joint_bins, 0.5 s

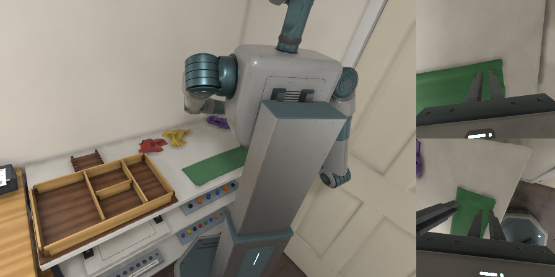R joints -14 21 -5 122 27 -84 -107, 413 -260 43, 31 22 -93, -78 -51 -37, 18. L joints 53 -3 -92 73 54 -68 -76, 510 -182 33, 5 -19 -98, 40 -89 19, 18. Torso joints 919. Base. Camera -587 392 855, 79 -24 -56, -21 -97 12

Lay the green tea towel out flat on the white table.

147 117 113 124 109 96 146 78 130 156 117 189 122 96 162 72 128 128 128 128
